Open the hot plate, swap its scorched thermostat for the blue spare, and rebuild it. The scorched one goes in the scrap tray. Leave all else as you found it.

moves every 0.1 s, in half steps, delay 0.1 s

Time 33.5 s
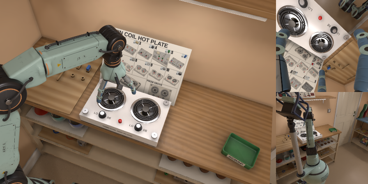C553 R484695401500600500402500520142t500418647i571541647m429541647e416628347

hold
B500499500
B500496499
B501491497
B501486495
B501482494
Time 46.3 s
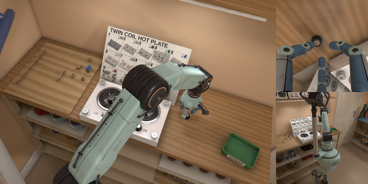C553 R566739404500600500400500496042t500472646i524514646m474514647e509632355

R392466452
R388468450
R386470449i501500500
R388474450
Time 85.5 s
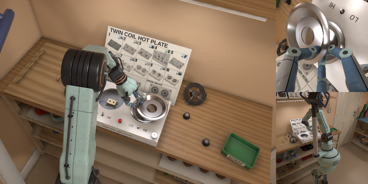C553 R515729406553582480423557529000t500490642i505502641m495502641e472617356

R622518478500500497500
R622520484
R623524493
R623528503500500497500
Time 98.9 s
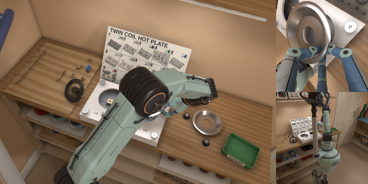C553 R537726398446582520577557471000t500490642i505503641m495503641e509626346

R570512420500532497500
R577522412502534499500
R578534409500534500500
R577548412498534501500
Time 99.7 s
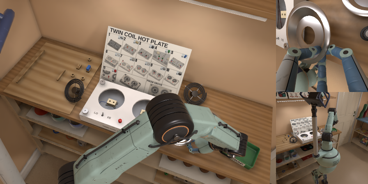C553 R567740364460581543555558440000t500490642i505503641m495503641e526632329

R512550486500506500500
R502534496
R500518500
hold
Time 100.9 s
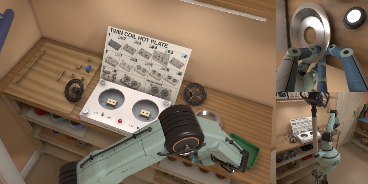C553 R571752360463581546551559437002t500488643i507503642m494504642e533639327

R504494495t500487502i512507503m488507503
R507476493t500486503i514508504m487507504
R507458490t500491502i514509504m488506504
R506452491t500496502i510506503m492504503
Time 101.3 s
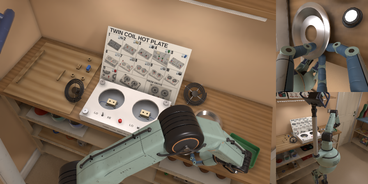C553 R572748358463581546551559437028t500475645i518510645m483510644e533638326

R504456495t500499501i504503502
R503474498i501500501
Rm499501500
R500500500
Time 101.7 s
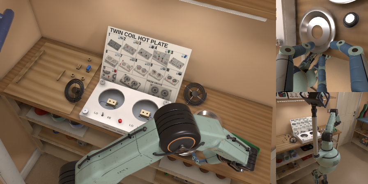C553 R573741357463581546551559437039t500473647i524514647m477513647e530634325

hold
R496500501t500497500i501501500m498501500
R480496507498502497500
R457490516495502496500t500498500m498501500
R427482528489502495500
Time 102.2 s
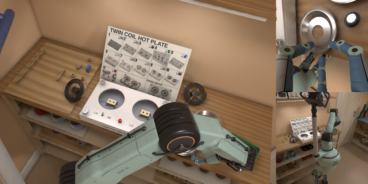C553 R571740358464581545551558437041t500471647i525514647m476514647e528633325

R403478536487504492500
R390474540487504492500
R384474542485504493500
R384476542485504493500
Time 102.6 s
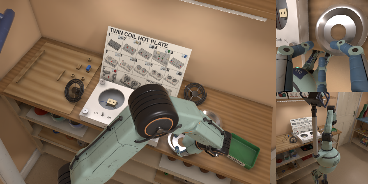C553 R552736365469587539552550431043t500471647i525514647m475515647e511620330

R383480543484504492500
R382484541484506492500
R384486542487506492500
R383488543487504492500
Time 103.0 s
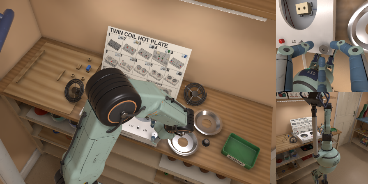C553 R526732374477593529552537423043t500471647i525514647m475515647e488609331

R383490543487504492500
R383490543487506492500
R383490543487506492500
R383492543488506494500
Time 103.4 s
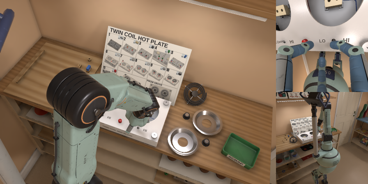C553 R501730382485597520551525418043t500471647i525514647m475515647e471605326

R383496543488506494500
R381500544485504493500
R381504544485504493500
R384506544487506492500
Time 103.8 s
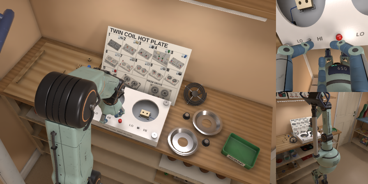C553 R475729391493599510549512414043t500471647i525514647m475515647e467605325

R392506541488506494500
R415506532491504494500
R442504522493504497500
R471502511497502500500
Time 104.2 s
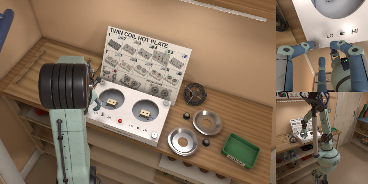C553 R453730399500600502547502412043t500471647i525514647m475515647e464607336

hold
hold
hold
hold
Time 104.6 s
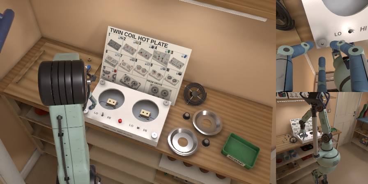C553 R449730400501600501546500411043t500471647i525514647m475515647e462608338

hold
hold
R501500502
hold
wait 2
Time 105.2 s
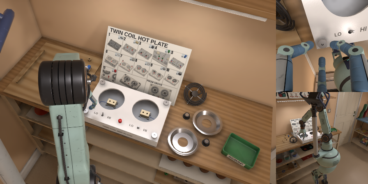C553 R449730401500600501546500411043t500471647i525514647m475515647e462608338

R503518500498500501500
R504536502
R502538503
R500530500
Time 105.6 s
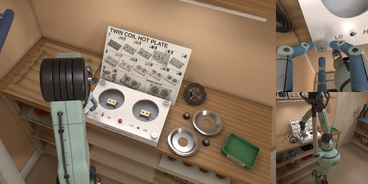C553 R450735401500600500546500411043t500471647i525514647m475515647e462609341

R500516497
hold
hold
hold
R500500500500496500500t500506500i494497500m505497500
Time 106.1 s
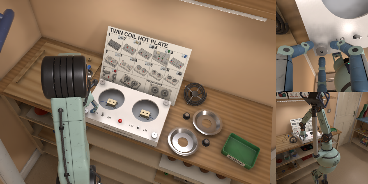C553 R450738401500600500546500411043t500471647i525514647m475515647e462610344

R498500501500490500500t500512500i489493500m510494500
R498500501500486500500t500512500i489493500m510494500
R500500500500476500500t500511500i494497499m510494500
R500500500500442500500t500501500i497499499m502499500
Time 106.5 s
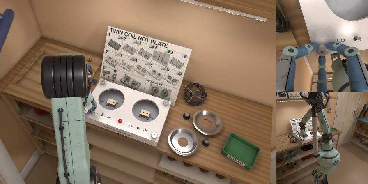C553 R450738401500600500551500414025t500480647i518510648m481511647e462610344

R499500498499406498500t500506497i490494495m510496495
R500502500499388498500t500512493i482489490m517492490
R500502500500386500500t500517491i478486486m522490487
R502500499500384500500
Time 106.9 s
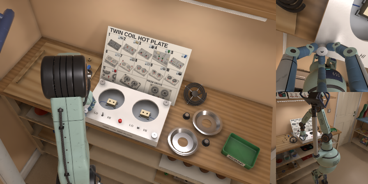C553 R450738401501600499592499460023t500481647i516510647m482509647e462611345

R502498499500384500500
R500498500500384500500
R501498502500384500500
R501498502500384500500
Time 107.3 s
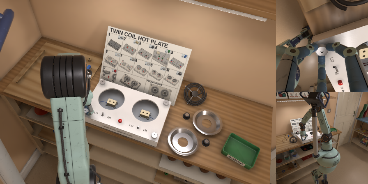C553 R450738401500600500589500545022t500482647i516509647m483509646e462610344

R501498502500384500500
R501498502500384500500
R501498502500384500500
R501498502500384500500
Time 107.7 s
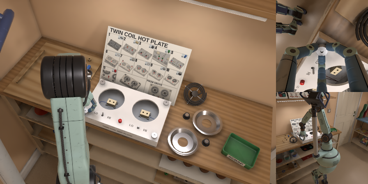C553 R450738401500600500522500597022t500482647i516509647m483509646e462610344

R501498502500386500500
R501498502502386499500
R501498502502384499500
R501498502500384500500
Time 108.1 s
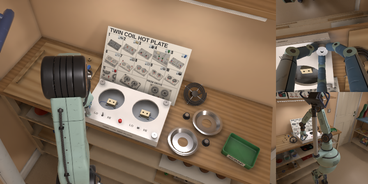C553 R450738401500600500440500580022t500482647i516509647m483509646e462610344

R500498503499384498500
R500498503502386499500
R500498503502384499500
R501498502500384500500
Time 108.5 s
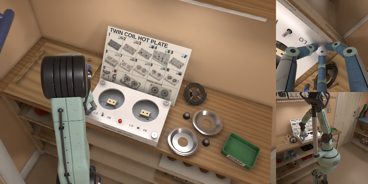C553 R450738401500600500400500504022t500482646i517509647m484509646e462610344

R498498501500384500500
R498498501500384500500
R500498500502384499500
R500498500502384499500
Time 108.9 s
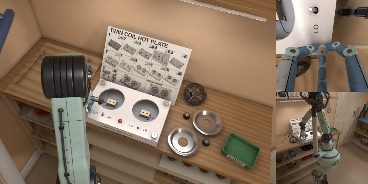C553 R450738401500600499433500426022t500482646i517509647m484510646e462610344

R500498500500392500500
R500500500500434500500
R500500500500476500500
R500498500
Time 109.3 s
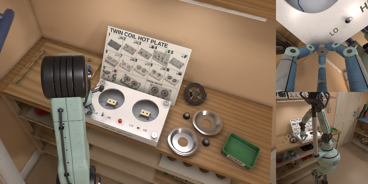C553 R450738401500600500498500400022t500482646i516509647m483510646e462610344

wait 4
R500498500
hold
hold
R500498500500504500500t500508496i489493494m510494495
R499498498500510500500t500499500i499500500m501500500
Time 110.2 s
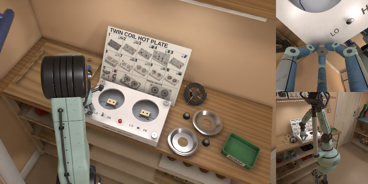C553 R450738401500600500500500400022t500482646i516509647m483510646e462610344

R499498498500520500500t500498500i502501500m498501500
R500498500500534500500t500496500i503503500m496502500
R500498500500566500500t500494499i506505499m493503499
R500500500500598500500t500494500m494503500
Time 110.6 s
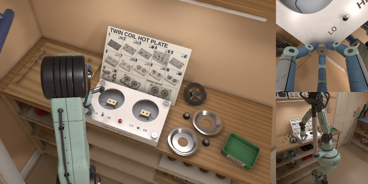C553 R450738401500600500485500401027t500479647i519510647m482511647e462610344

R500500500500612500500t500496500i503502500m497502500
R500500500500614500500
R500500500500614500500
R500500500500614500500
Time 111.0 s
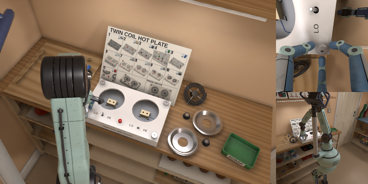C553 R450738401500600500419500442038t500473646i524513647m477514646e462610344

R500500500501614502500
R500500500501614502500
R500500500500614500500
R498500501498614501500
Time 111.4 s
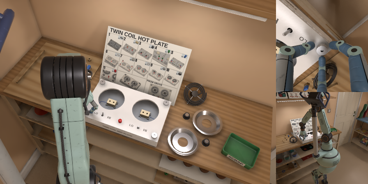C553 R450738401500600500403500524038t500473646i523513647m477514646e462610344

R498500501498614501500
R500500500500614500500
R500500500500614500500
R500500500501614502500
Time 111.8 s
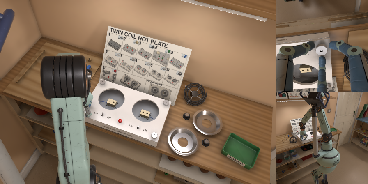C553 R450738401500600500456501590038t500473646i523513647m477514646e462610344

R502500499501614502500
R502500499500614500500
R500500500500614500500
R498500501500614500500
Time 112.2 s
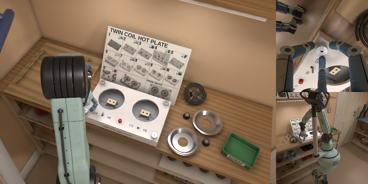C553 R450738401500600500540500592038t500473646i523513647m477514646e462610344

R500500500500612500500
R500500500500614500500
R500500500501614502500
R500500500501614502500
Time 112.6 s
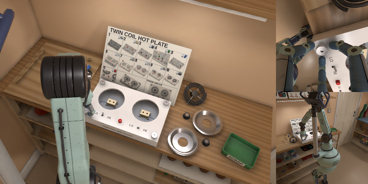C553 R450738401501600500596500529038t500473646i523513647m477514646e462610344

R500500500500614500500
R500500500500614500500
R500500500500616500500
R500500500500606500500
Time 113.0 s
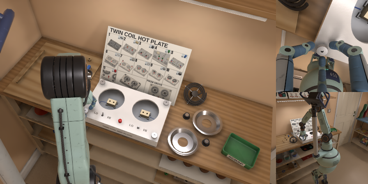C553 R450738401500600500584500446038t500473646i523513647m477514646e462610344

R500500500500564500500
R500500500500522500500
hold
R500500500500500500500
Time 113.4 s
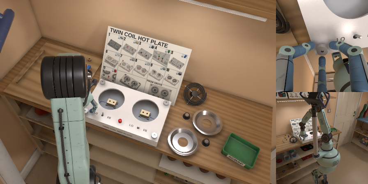C553 R450738401500600500547500412038t500473646i523513647m477514646e462610344

Rt500506500i494497499m504497500
R499502498500496500500t500512500i489494499m510494500
R499502498500492500500t500512500i489494500
R500500500500488500500t500501500i498499500m502499500
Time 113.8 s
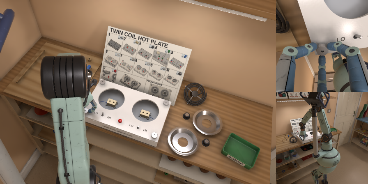C553 R450738401500600500548500412025t500480647i518510647m482511647e462610344

R502500499500478500500t500504497i493496496m505497497
R500502500500442500500t500510494i486491491m513493492
R500500500500404500500t500516491i481488487m519490488
R500500500500386500500t500513493i484489490m516492491
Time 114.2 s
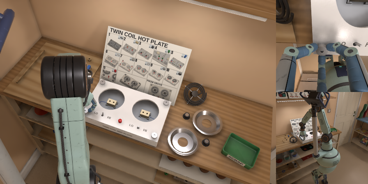C553 R450738401500600500574500433023t500481646i516510646m483509646e462610344

R500498500500384500500t500514493i483488489m517491490
R500498500500384500500
R500498500500386500500
R499498498500384500500m517492490
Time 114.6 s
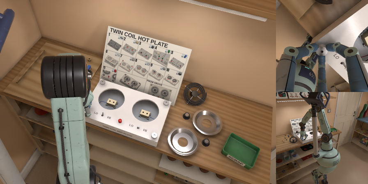C553 R450738401500600500599500513022t500481646i516510646m483509646e462610344

R500498500500384500500
R500498500500384500500
R500498500502384499500
R500498500502384499500
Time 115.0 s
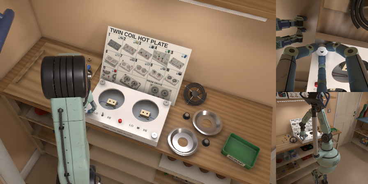C553 R450738401500600500553500585022t500481646i516510646m484509645e462610344

R500498500500384500500
R500498500499384498500
R500498500499386498500
R500498500500384500500
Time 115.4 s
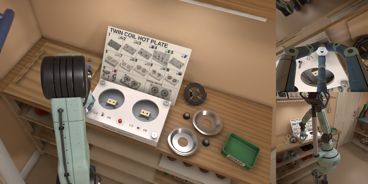C553 R450738401500600500468500595022t500481646i516509646m484509645e462610344

R500498500500384500500
R500498500500384500500
R500498500500384500500i483487489
R500498500502384499500
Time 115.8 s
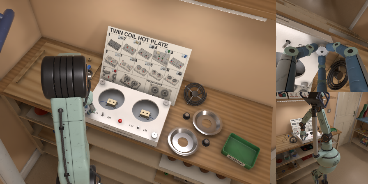C553 R450738401500600500407500537022t500481646i516509646m484509645e462610344

R499498498502384499500
R500498500502384499500
R500498500499384498500
R500498500499384498500
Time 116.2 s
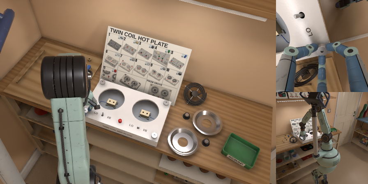C553 R450738401500600500412500452022t500481646i516509646m484509645e462610344

R500498500500384500500
R500498500500386500500
R500498500502394499500
R500498500500432500500
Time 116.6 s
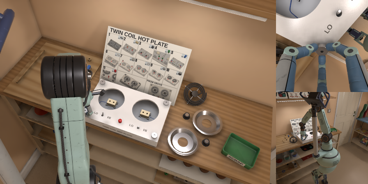C553 R450738401500600500480500402022t500481646i517509646m484509645e462610344

Rm516491491
R500498500500496500500t500512495i485490491m513493494
Rt500509496i488491493m510494495
Rt500507497i491493495m507496496
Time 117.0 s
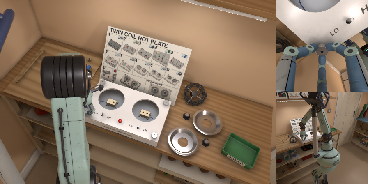C553 R450738401501600500500500400022t500481646i517509646m484510646e462610344

R500498500501506502500t500503499i497498499m503498499
R500498500501512502500t500499500i501500500m500501500
R500500500500520500500t500497500i502501500m498501500
R500500500500532500500t500496500i503502500m496502500
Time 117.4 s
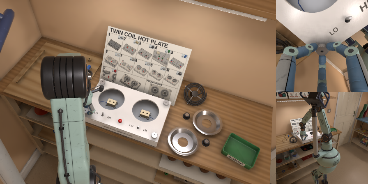C553 R450738401500600500494500400025t500479646i518509646m483511646e462610344

R500500500500564500500
R500500500500598500500m498501500
R500500500498612501500t500498500i502502500m498501500
R500500500498614501500t500498500i502502500m498501500
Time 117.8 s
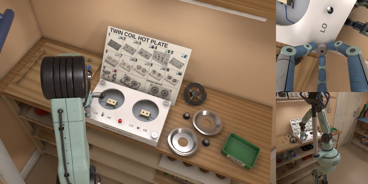C553 R450738401500600500442500419032t500476646i521511646m480512646e462610344

R500500500500614500500
R500500500500614500500t500499500
R499500498500614500500
R500500500500614500500t500499500
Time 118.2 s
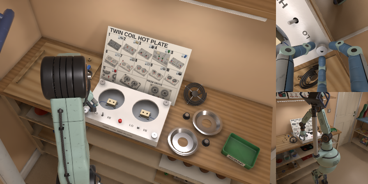C553 R450738401500600500400500492036t500474646i522513646m478513646e462610344

R500500500501616502500
R500500500501614502500
R500500500498614501500
R500500500498614501500
